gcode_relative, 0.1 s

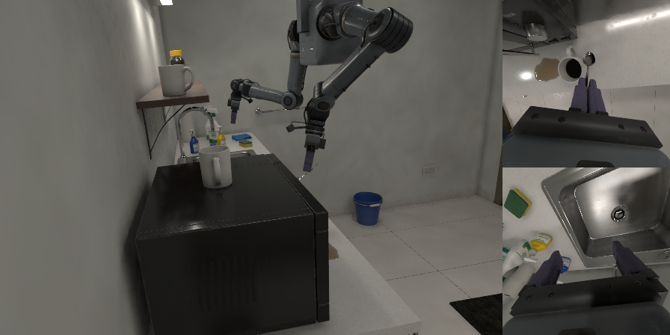R 379 -582 1163, 20 -21 -96, 14 97 -18, 94. L 226 374 1113, 27 14 -95, -32 -92 -23, 7. Base. Camera 597 1528 1509, -14 -94 -30, -98 17 -8

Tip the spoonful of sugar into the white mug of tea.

T2 G91 G1 X11.4 Y-21.2 Z-5.1 A-2.3 B-2.7 C0.3 S0.0
